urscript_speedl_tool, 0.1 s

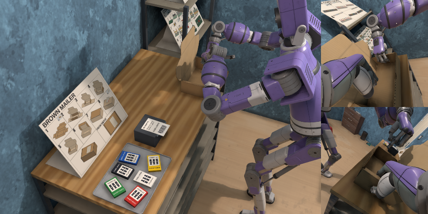R 293 1207 1640, -4 100 -7, -39 -7 -92, 3, tips 14 39 122, 20 56 124, 5 57 124, -13 58 120. L 252 1116 1489, -4 100 8, 21 9 -97, 0, tips 21 -44 80, 17 -48 125, 6 -43 74, -10 -40 66. Base. Camera 2067, 0 68 73, 100 0 0

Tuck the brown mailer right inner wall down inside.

speedl(in_tool([0.000, 0.000, 0.000, 0.00, 0.00, 0.00]), a=5) # right
rq_move(255) # right
set_thumb([0.000, 0.000, 0.000]) # right
set_index([0.000, 0.000, 0.000]) # right
set_middle([0.000, 0.000, 0.000]) # right
set_ring([0.000, 0.000, 0.000]) # right
speedl(in_tool([0.076, -0.052, 0.002, 0.24, -0.09, -0.55]), a=5) # left
rq_move(255) # left
set_thumb([0.000, 0.000, 0.000]) # left
set_index([0.000, 0.000, 0.000]) # left
set_middle([0.000, 0.000, 0.000]) # left
set_ring([0.000, 0.000, 0.000]) # left
set_base([0.000, 0.000, 0.00])
